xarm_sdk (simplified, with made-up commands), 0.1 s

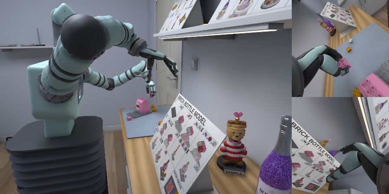R 413 -265 383, 16 -27 -95, 93 -27 23, 81, tips 13 -10 103, 18 89 104, 3 89 105. L 493 266 166, 0 1 -100, -35 94 1, 28, tips 13 -19 104, 18 -59 105, 3 -59 105. Base. Camera 228 -883 504, 19 94 -29, 98 -20 -2
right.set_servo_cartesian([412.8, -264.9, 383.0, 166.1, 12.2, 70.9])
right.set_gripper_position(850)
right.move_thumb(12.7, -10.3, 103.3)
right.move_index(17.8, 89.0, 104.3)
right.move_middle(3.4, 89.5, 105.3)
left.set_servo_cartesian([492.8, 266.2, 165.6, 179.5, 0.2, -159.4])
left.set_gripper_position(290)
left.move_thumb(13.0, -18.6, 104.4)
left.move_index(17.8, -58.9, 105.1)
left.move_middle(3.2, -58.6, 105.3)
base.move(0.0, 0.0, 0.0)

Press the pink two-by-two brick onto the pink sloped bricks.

right.set_servo_cartesian([412.8, -265.0, 383.2, 166.0, 12.2, 70.9])
right.move_thumb(12.6, -10.2, 103.3)
left.set_servo_cartesian([468.3, 304.0, 161.0, 179.4, -0.5, -157.4])
left.set_gripper_position(131)
left.move_thumb(13.7, -26.7, 102.6)
left.move_index(17.8, -54.9, 104.2)
left.move_middle(3.2, -55.7, 104.3)
